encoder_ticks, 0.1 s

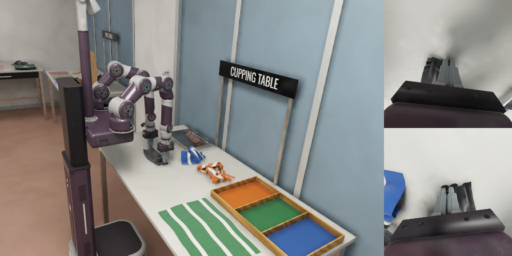R joints -16 49 32 99 -7 -1 -67, 362 -100 26, 0 0 -100, -100 0 0, 6. L joints -12 35 57 83 3 5 -81, 360 126 25, 0 0 -100, 100 0 0, 3. Torso joints 805. Base. Camera -395 -1560 885, 51 78 -36, 85 -52 6
1862,2607,2417,3177,1972,2040,1286,6,1915,2450,2696,2993,2080,2103,1123,3,805,0,0,2048

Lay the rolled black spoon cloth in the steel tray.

1862,2616,2400,3188,1964,2036,1294,7,1915,2450,2695,2993,2079,2103,1124,0,805,2,4,2048
